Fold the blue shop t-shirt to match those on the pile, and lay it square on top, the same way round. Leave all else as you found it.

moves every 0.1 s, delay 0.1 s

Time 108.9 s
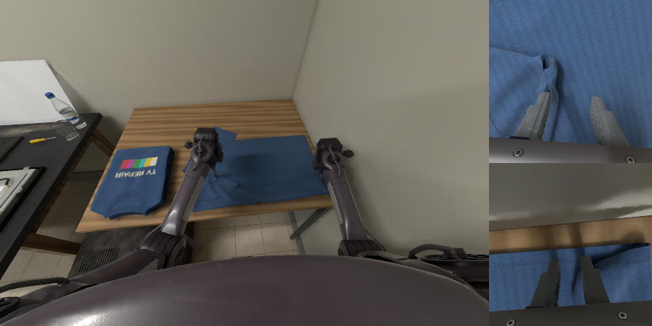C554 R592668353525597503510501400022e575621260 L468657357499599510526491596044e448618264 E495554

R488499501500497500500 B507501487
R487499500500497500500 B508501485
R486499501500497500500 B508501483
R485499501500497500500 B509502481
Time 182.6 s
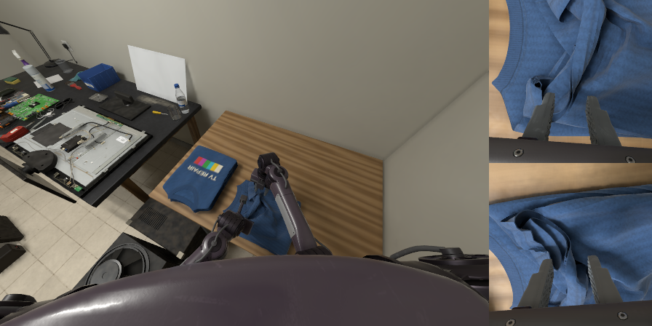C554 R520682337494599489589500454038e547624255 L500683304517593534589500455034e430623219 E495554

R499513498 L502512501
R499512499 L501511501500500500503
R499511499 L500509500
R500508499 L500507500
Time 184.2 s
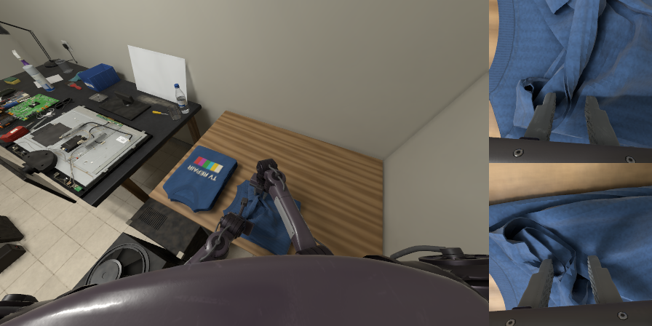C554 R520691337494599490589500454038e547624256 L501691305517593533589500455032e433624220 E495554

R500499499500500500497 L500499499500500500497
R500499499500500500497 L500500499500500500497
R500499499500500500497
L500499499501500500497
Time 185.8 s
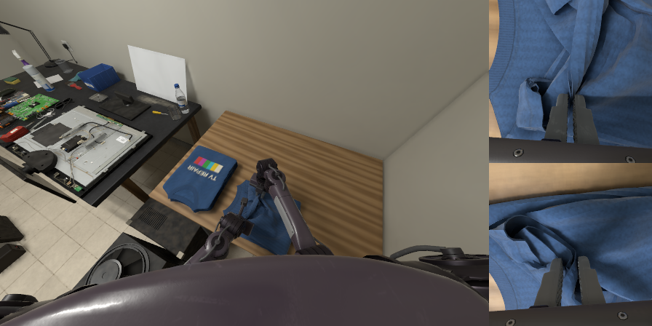C554 R520691337494599489589500455014e547623256 L500691305517593533589500455006e433624220 E495554

R500499499501500500497
hold
R501499499500500500497
hold
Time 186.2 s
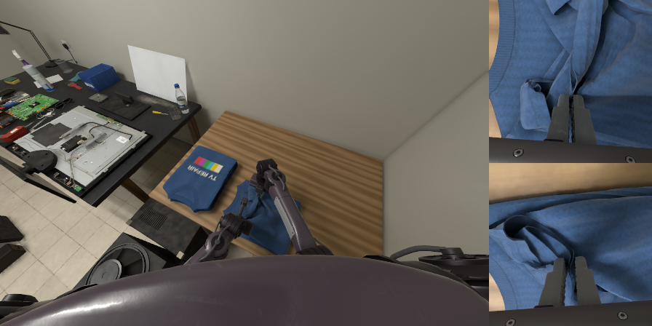C554 R520691337494599490589500455006e547624256 L500691305517593533589500455003e433624220 E495554

R500499500500500500497 L500500499500500500506
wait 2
L500499499
hold
R500500498500500500506
hold
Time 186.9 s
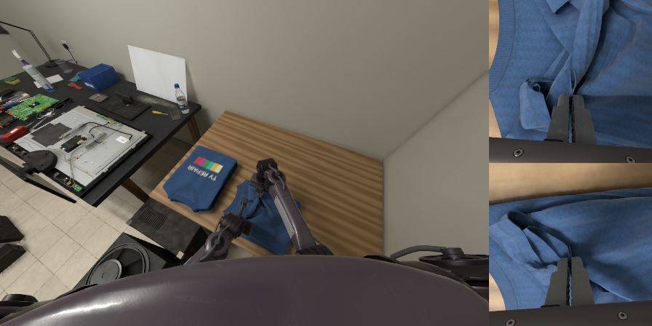C554 R520691337494599489589500455003e547624256 L500691305517593533589499455003e433624219 E495554

hold
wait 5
R500499500
hold
hold
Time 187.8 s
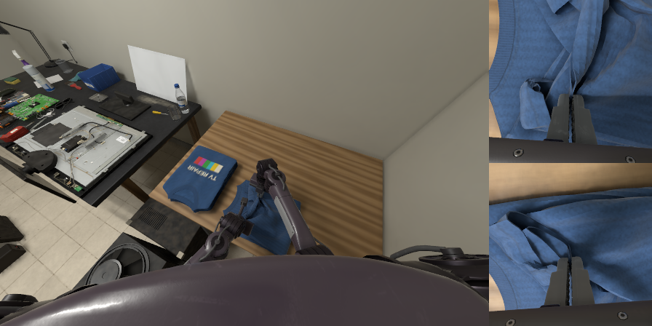C554 R520691337495599489589500455003e547624256 L500691305517593533589499455003e433624219 E495554

R500496499501500501500 L500496499501500501500
R499492499 L500493499502500501500
R499490500501501501500 L499490500502500501500
R498489500502501501500 L498489500502500502500
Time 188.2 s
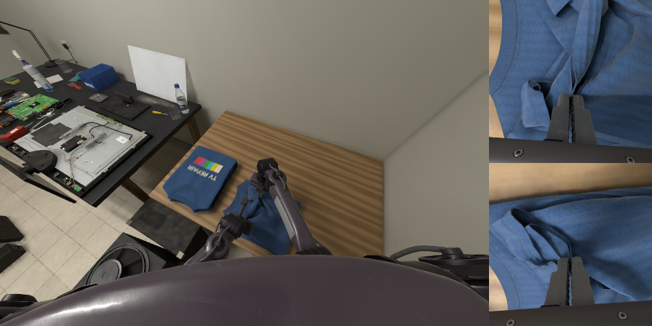C554 R520689337493599490589501455003e547624255 L500689305517592535589501455003e432624220 E495554

R498487501502500501500 L497488501502500502500
R497486501502500502500 L497487501502500502500
R496486502503500502500 L496487501503500502500
R495486502503500502500 L495486501503500502500
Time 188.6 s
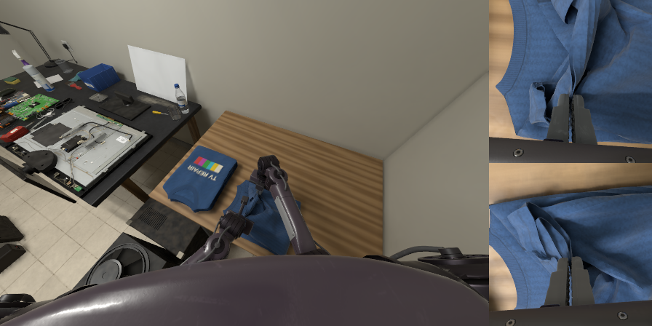C554 R519683338491599494589505454003e546624254 L499684306514592538589505455003e428623223 E495554

R494486503 L495486501502501501500
R492486503501500501500 L494486502502501501500
R491486504502500501500 L492487503502500501500
R490487505 L492488504502500501500
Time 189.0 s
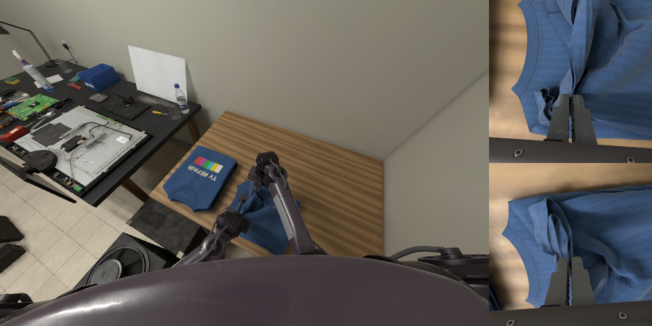C554 R516678340489599496589508454003e545624254 L496678307513590541588508454003e424623225 E495554

R490489505501500501500 L491489503502500501500
R490491504 L491490503502500501500
R491492504501500501500 L492491503
R493493503 L494493502501500500500
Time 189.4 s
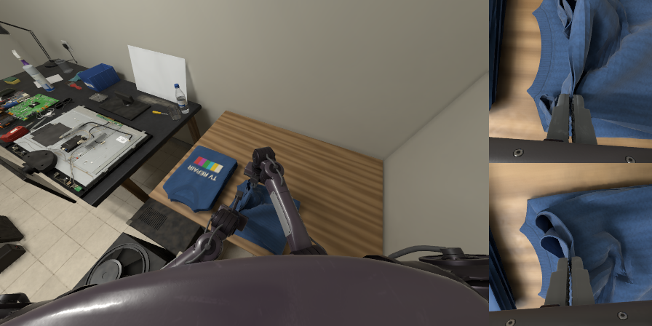C554 R512674342488599498589510455003e543623256 L493674309512590543588510454003e420621225 E495554

R496496501 L497496500
hold
hold
hold
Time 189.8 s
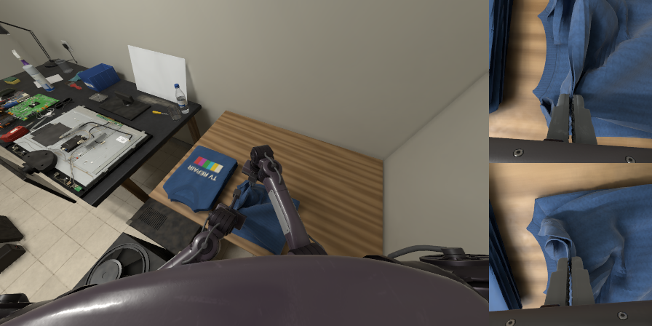C554 R510672343488599498589510455003e542623257 L491672309512589543588511454003e420621224 E495554

hold
R500499499
hold
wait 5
R500501500 L501504499
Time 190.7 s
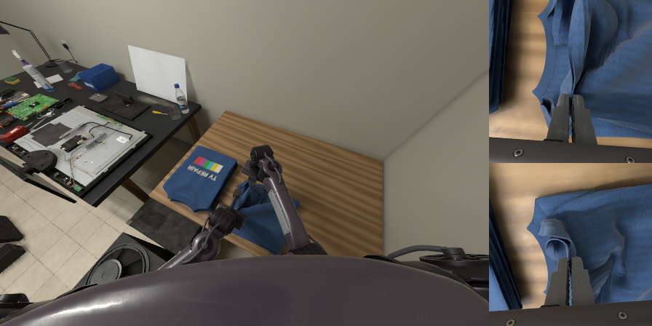C554 R510672343488599498589510455003e542623257 L491672309512589543588511454003e419621225 E495554

R499504500499500499500 L503509498499500499500
R498506500499500498500 L504513497498500498500
R497506500499500497500 L504516497498500498500
R497507501498501497500 L505517497498500498500
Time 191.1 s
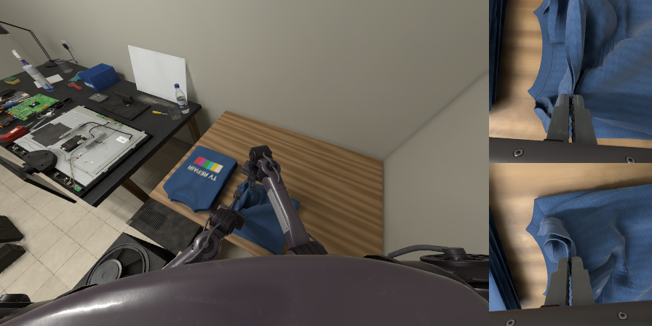C554 R509674343489599497589508455003e543622258 L492676309513590542589508454003e422622222 E495554

R497508501498501498500 L505517497497500497500
R497507501499500498500 L504517497
R497506500499500498500 L504516496498500498500
R498505500499500498500 L504513497498500498500
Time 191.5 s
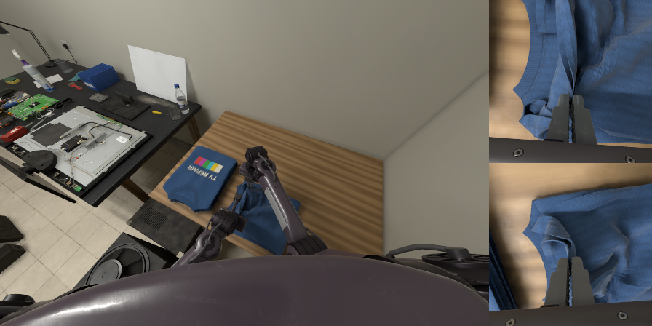C554 R507677344493600495589504454003e543621262 L494684308516591539589504454003e428623218 E495554

R499504500499500498500 L504510498498500498500
R500502500499500499500 L502506498
hold
hold
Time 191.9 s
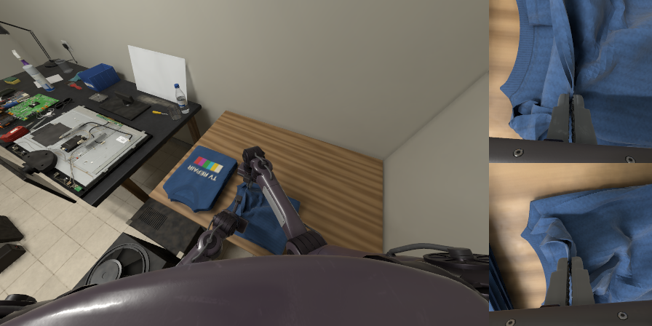C554 R507679344496600493589500454003e543621264 L496688308518591536589500454003e431623217 E495554

R500499499
hold
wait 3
Re500498506
hold
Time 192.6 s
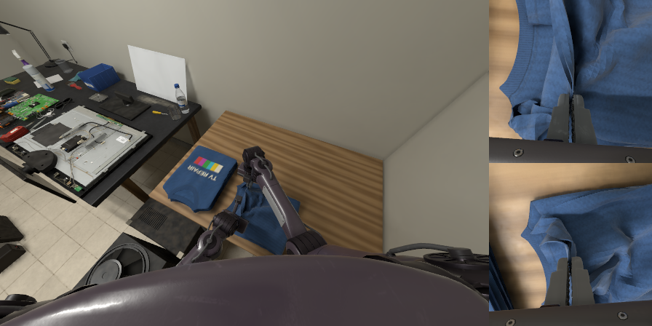C554 R506679344496600493589500454003e543621264 L496688308518591536589500454003e431623217 E495554

Re500497508
L500500499500500500533
hold
hold
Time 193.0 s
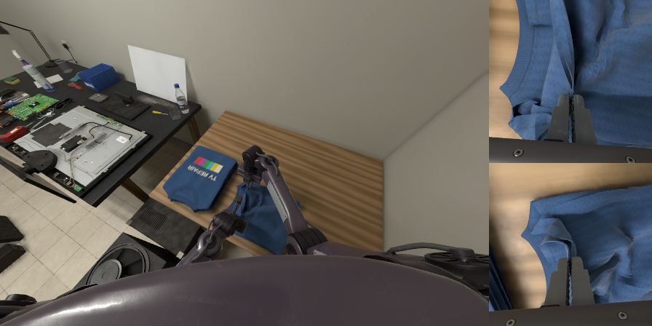C554 R507679344496600493589500454003e543620266 L495688308518591536589500454003e431623217 E495554

R499499499
L501499499
L501498499
R500500500500499500500
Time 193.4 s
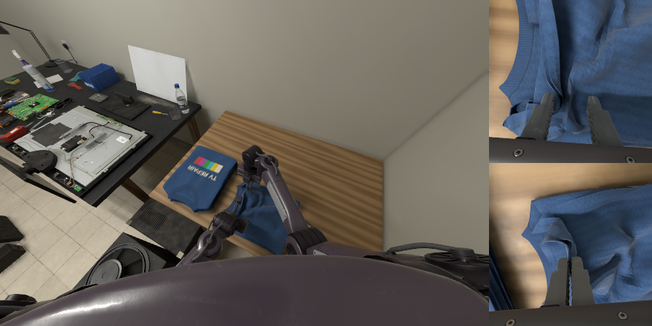C554 R506679344496600493589500454003e543620266 L496688308518591536589500454036e431623217 E495554

R499500500499499499500 L500498499
R498500500499500498500 L499497499
R496500500499500498500 L499495499
R494500501499500497500 L499492499501500499500
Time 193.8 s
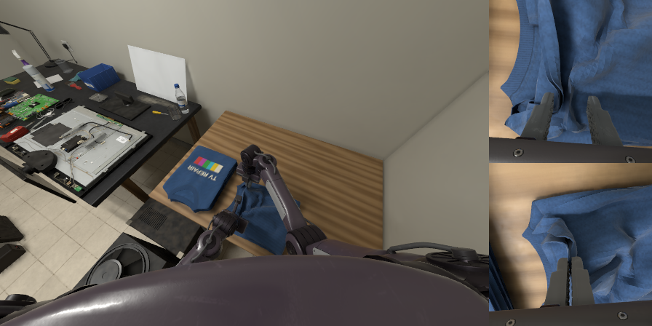C554 R505680345498600491589498454003e542619268 L495687307518591536589500454036e431623217 E495554

R492500503498500497500 L499490498
R491500503498500497500 L498489498
R489500504499500497500 L497488499501500500500
R488501504499500497500 L497488498
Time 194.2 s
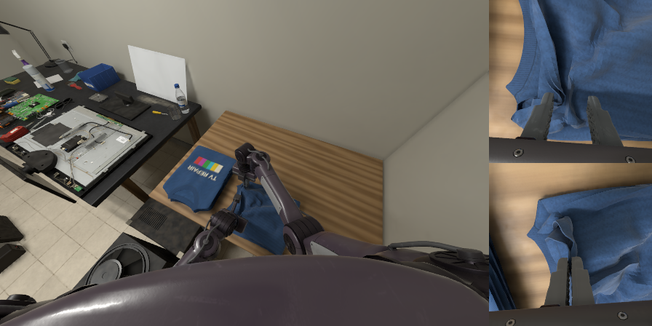C554 R503680346502599489589493455003e541617273 L495684307519591537589500454036e430623215 E495554

R489501504499500497500 L497488498501500500500
R489501504499500497500 L498487498
R490500504499500498500 L498488498501500499500
R492500503499500499500 L498490499
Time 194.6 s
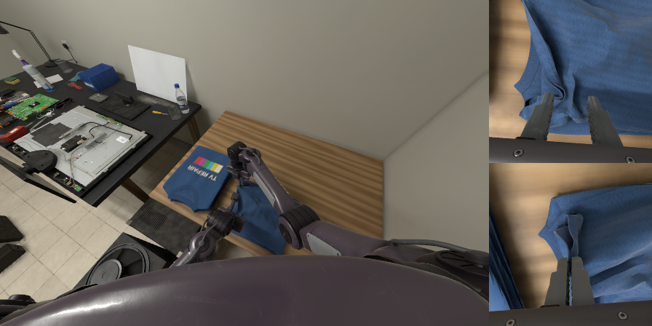C554 R497681349507599487588487455003e538613279 L493678307520590538589500454036e428622214 E495554

R496500502 L499494499
R499499500
hold
hold
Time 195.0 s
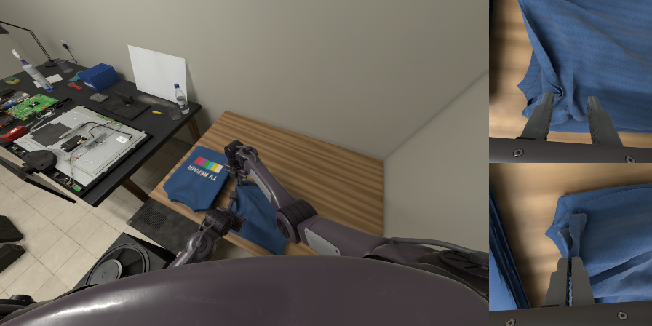C554 R495681350508599486588487455003e536610282 L493676307520590539589500454036e427621213 E495554

hold
hold
R501499499
R502499499500500499500
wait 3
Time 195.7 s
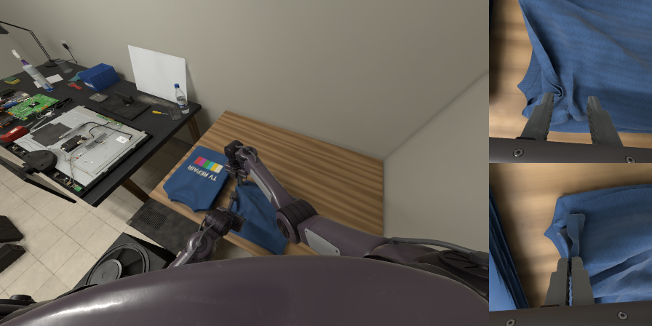C554 R495681350509599486588486455003e536610282 L493676307520590539589500454036e427622213 E495554

hold
L497501499499499501497
R501500500 L494503499497499502500
R502501501 L491504499496500502500
R502501502 L489505499496500503500
R502501502 L489505499496500503497
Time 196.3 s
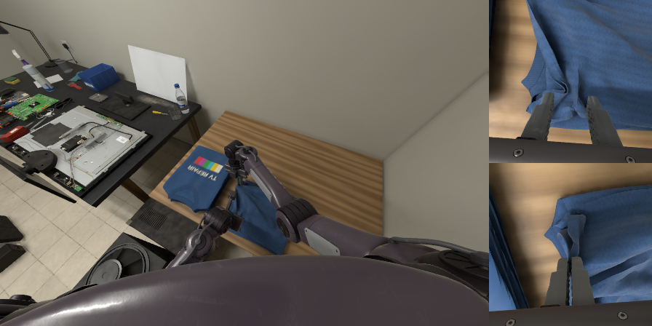C554 R496682350509599486588486455003e536610282 L490677307518592535589500455033e429622212 E495554

R502501501 L489504499495500503500
R502501501 L490504499496500502500
R502501501500501501500 L492503499497500502500
L496501498498500501500
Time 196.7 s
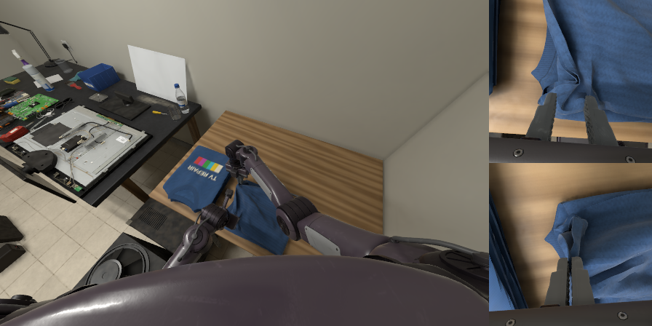C554 R496683351509599486588486455003e536609283 L485679307515594529589500455030e432622212 E495554

hold
hold
hold
Re501495507
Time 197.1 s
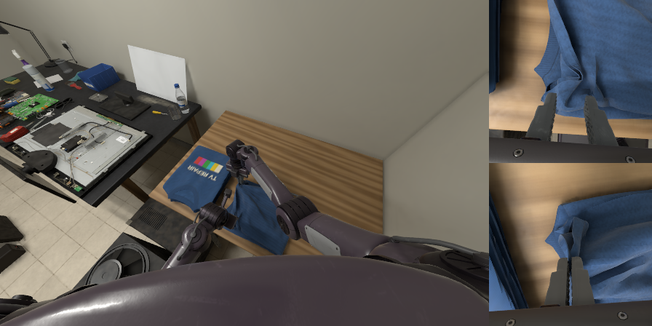C554 R496683352508599486588486454003e536609283 L484680306514595528589500455030e433622211 E495554

Re502491512
R501499499500500500500e502489515
Re502487516
Re501485518
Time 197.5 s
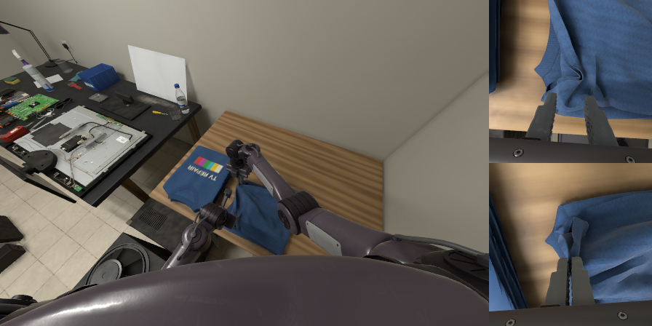C554 R496683352508599486588486454003e537606287 L484680306514595528589500455030e433622212 E495554

Re500482519
Re499480519 L500500499
R500498498e497477519
Re495476518
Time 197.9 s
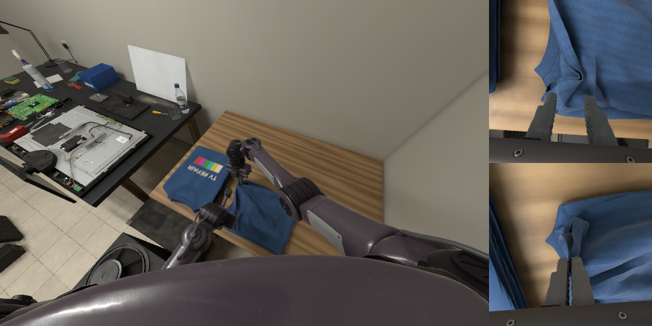C554 R496683352508599486588486454003e538600294 L484680306514595528589500455030e433622211 E495554

Re492476516
Re489475513
Re486475511
R501497499e488480508 L501499499500500500510
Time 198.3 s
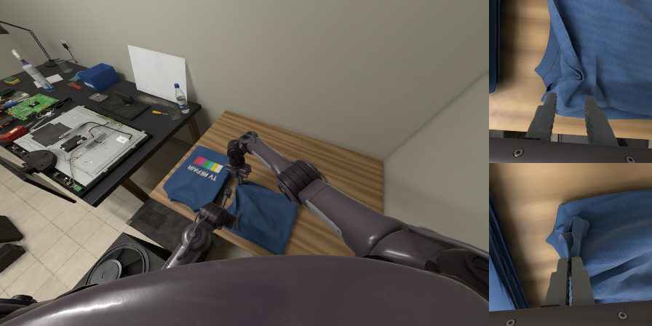C554 R496683351508599486588486454003e535590300 L484680306514595528589500455030e433622211 E495554

R503493499502500502500e503496504 L501496499501500500500
R505489496502499503500e519509501 L502492498502500499500
R508487493502500503500e527516499 L502490498503500499500
R509485494503500504500 L503489497503500499500
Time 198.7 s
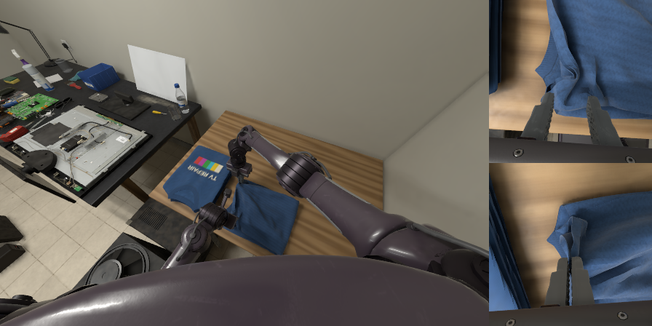C554 R497681352507599488588489454003e537588302 L484679306514595529589500455036e432622211 E495554

R508485496503500504500 L502490497502500499500
R506484499503500504500e524497505 L501490498502500498500
R507484497503500504500e529486512 L501489498503500498500
R509483494503500504500e534487510 L502487497504500498500
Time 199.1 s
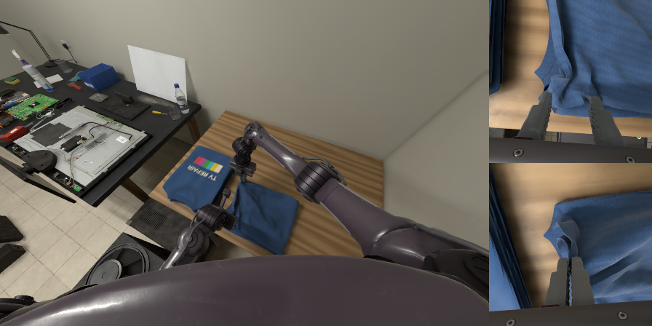C554 R500674351500600493589497454003e550593302 L484674306517593532589500455040e430621209 E495554

R510482493503500505500e534492504 L502487497504500499500
R509480494503500505500e530495500 L502487497504500499500
R509481496503499505500e527495499 L502487498503500498500
R508483496503499504500e525493500 L502488497503501498500
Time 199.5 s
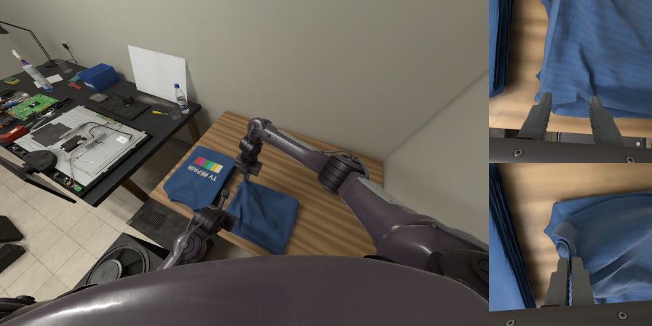C554 R503667348493600498589505454003e565590304 L485668305519591538589501455040e426620207 E495554

R506485497503500504500e521492500 L502489498503501499500
R505487497503500503500e517493500 L501491498502500499500
R503491497502500502500e512494500 L501494499502500499500
R501496498e504498500
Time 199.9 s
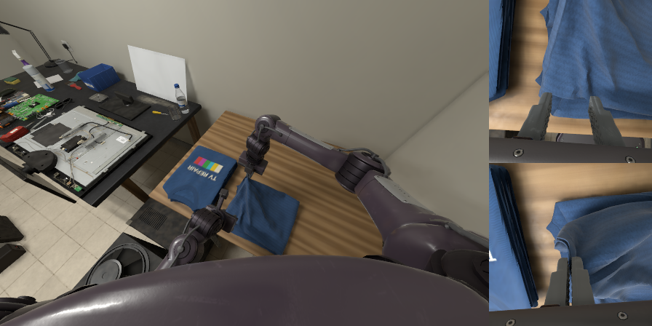C554 R506660347488599503588513455003e575587304 L486664304521589541589500454040e424619206 E495554

L500499499
hold
hold
hold
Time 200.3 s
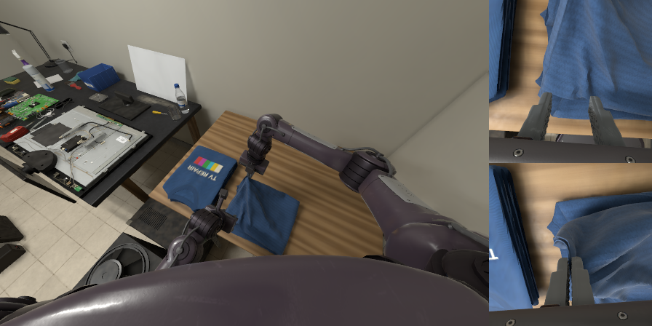C554 R507659347487599504588513455003e576586304 L486663304521588542589500454040e424618206 E495554

hold
L500500498
hold
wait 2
L497504503500500500504
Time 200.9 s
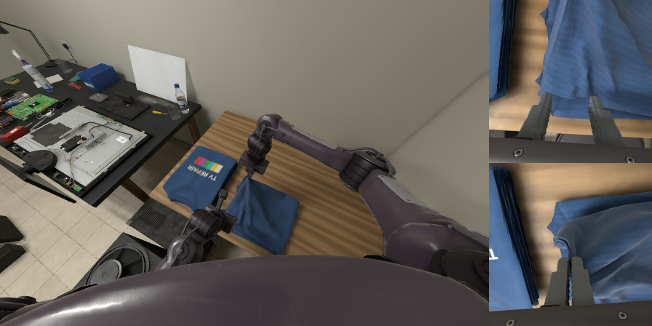C554 R507659347487599504588513455003e576586304 L486663304521588542589500454040e424618205 E495554

L494508508
L493512510501500499500
L493514512
L493516513501499499500
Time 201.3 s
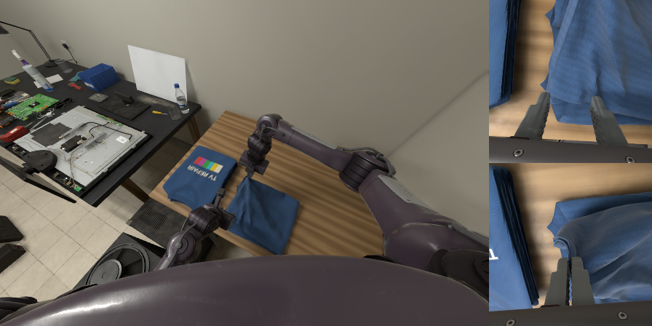C554 R507659347487599504588513455003e576586304 L483668308522588542589500454044e428619204 E495554

L494518515
L498521515502500500500
L502521514
L503522512501500499500
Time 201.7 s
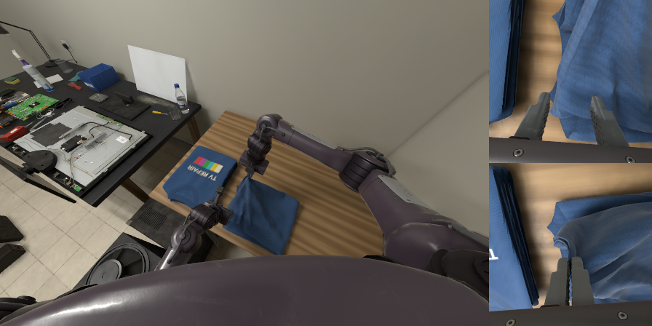C554 R507659347487599504588513455003e576586304 L482676315522587544589500454044e433621207 E495554

L506522511
L506521511500500500500
L506519511
L505517509
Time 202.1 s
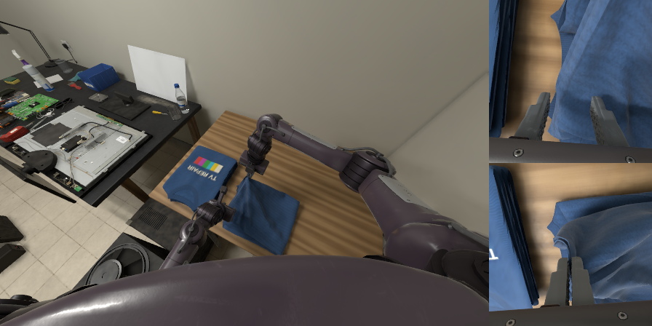C554 R507659347487599504588513455003e576586304 L484685320523587544589500454044e435623213 E495554

L504513507
L502507504
hold
hold
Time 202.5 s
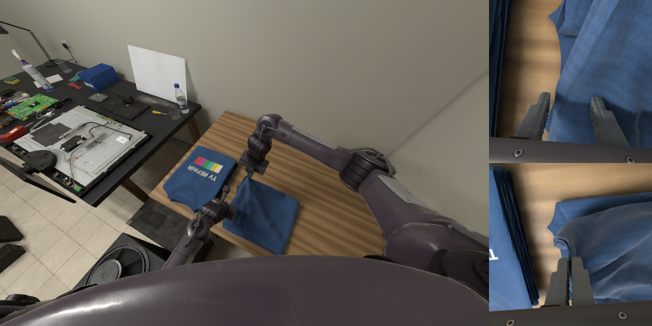C554 R507659347487599504588513455003e576586304 L485691323523587544589500454044e437624217 E495554

hold
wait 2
R500499499 L501502500
L501504500
L501504501
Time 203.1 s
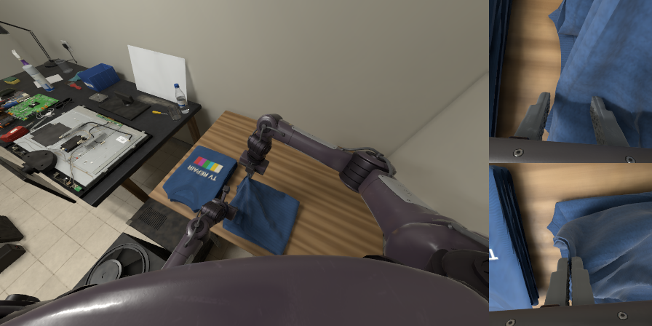C554 R507659347487599504588513455003e576586304 L485692323523587544589500454044e437624218 E495554

L501504500
L501502500
hold
hold
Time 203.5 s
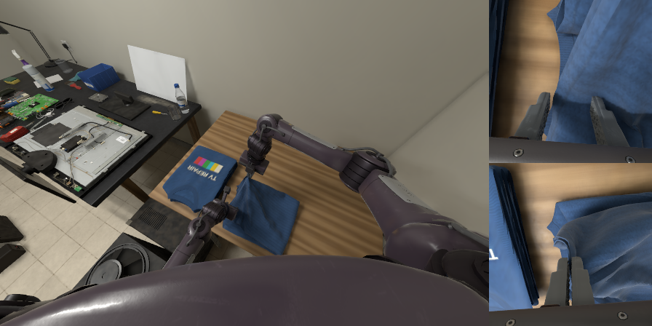C554 R507659347487599504588513455003e576586304 L486693324523587544589500454044e438624219 E495554

hold
L500500498501500500497
L500500499501500500497
L500499499500500500497
L500499499500500500497
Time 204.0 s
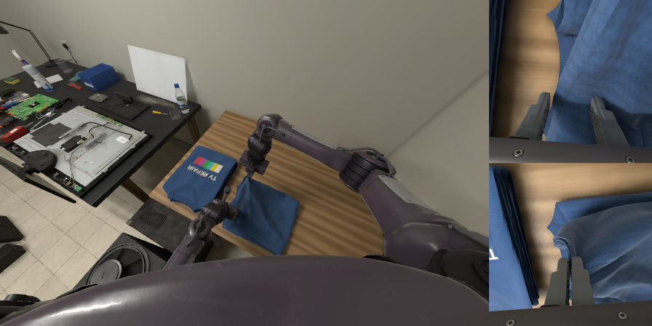C554 R507659347487599504588513455003e576586304 L486693324523586545589500454044e437624218 E495554

hold
L500500499500500500497
hold
L499499499500500500497
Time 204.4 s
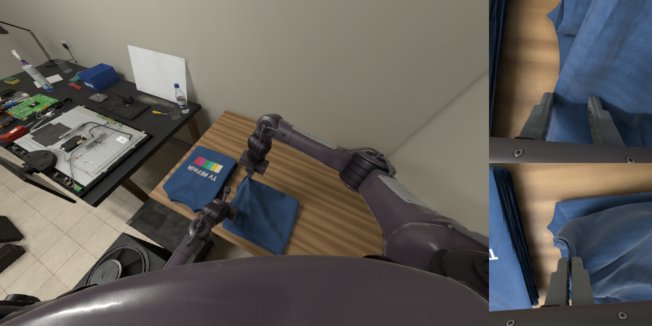C554 R507659347487599504588513455003e576586304 L486693324523586545589500454038e437624218 E495554

hold
L500499499500500500497
hold
L500499499500500500497
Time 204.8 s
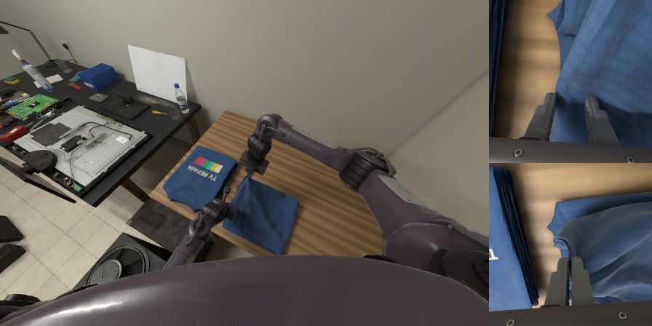C554 R507659347487599504588513455003e576586304 L486693324523587545589500454032e437624218 E495554

hold
L500500499500500500497
hold
L500499499500500500497
